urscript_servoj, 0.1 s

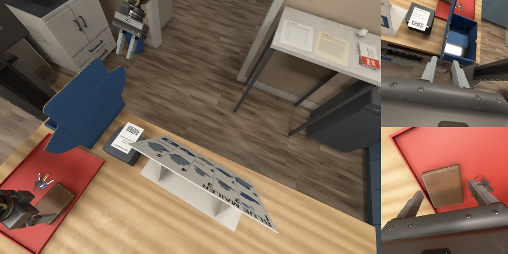R joints 103 28 -123 62 -71 23 40, 642 -363 60, -1 0 -100, -99 11 1, 101. L joints 113 34 -118 69 -44 59 -118, 637 206 241, -6 -71 -71, -100 0 9, 33. Torso joints 755. Base. Camera 1047 -154 677, -13 41 -90, 90 42 7
servoj([1.7909, 0.4880, -2.1501, 1.0752, -1.2386, 0.3996, 0.7060]) # right
rq_move(22) # right
servoj([1.9775, 0.5912, -2.0624, 1.2100, -0.7718, 1.0268, -2.0627]) # left
rq_move(179) # left
set_torso([0.755])
set_base([0.000, 0.000, 0.0000])

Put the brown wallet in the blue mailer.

servoj([1.7588, 0.4846, -2.1523, 1.0521, -1.2134, 0.3856, 0.7003]) # right
rq_move(15) # right
servoj([1.9786, 0.5935, -2.0609, 1.2144, -0.7725, 1.0249, -2.0619]) # left
set_base([0.000, 0.000, -0.0004])
